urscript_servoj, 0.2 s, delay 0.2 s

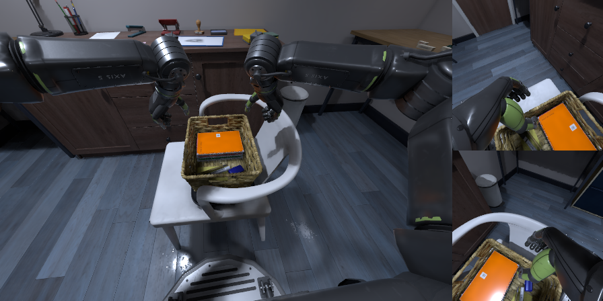R joints 113 35 -101 97 -102 96 -24, 558 -180 738, 42 29 -86, 9 -96 -28, 50, tips 15 14 125, 21 80 125, 4 80 125, -12 80 121, -27 82 109. L joints 117 19 -108 88 -95 90 -22, 571 85 738, 39 -32 -86, -17 -95 27, 50, tips 15 -14 124, 21 -79 125, 4 -79 125, -12 -80 121, -27 -87 110. Torso joints 66. Base. Head -8 46. Camera 102 -12 1035, 69 -10 -72, -14 -99 0
servoj([1.9645, 0.6045, -1.7617, 1.7011, -1.7849, 1.6767, -0.4193]) # right
rq_move(121) # right
set_thumb([0.015, 0.014, 0.125]) # right
set_index([0.021, 0.080, 0.125]) # right
set_middle([0.004, 0.080, 0.125]) # right
set_ring([-0.012, 0.080, 0.121]) # right
set_little([-0.027, 0.082, 0.109]) # right
servoj([2.0433, 0.3235, -1.8875, 1.5335, -1.6531, 1.5639, -0.3914]) # left
rq_move(123) # left
set_thumb([0.015, -0.014, 0.124]) # left
set_index([0.021, -0.079, 0.125]) # left
set_middle([0.004, -0.079, 0.125]) # left
set_ring([-0.012, -0.080, 0.121]) # left
set_little([-0.027, -0.087, 0.110]) # left
set_torso([0.066])
set_base([0.000, 0.000, 0.0000])
set_head([-0.1390, 0.8014])

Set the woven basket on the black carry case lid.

servoj([2.0808, 0.6278, -1.7188, 1.7633, -1.6727, 1.7755, -0.4119]) # right
rq_move(122) # right
set_middle([0.004, 0.079, 0.125]) # right
servoj([2.1590, 0.3501, -1.8441, 1.6024, -1.5544, 1.6470, -0.3846]) # left
set_thumb([0.015, -0.015, 0.124]) # left
set_ring([-0.013, -0.080, 0.122]) # left
set_little([-0.028, -0.082, 0.109]) # left
set_base([0.000, 0.000, -0.0004])
set_head([-0.1367, 0.8010])
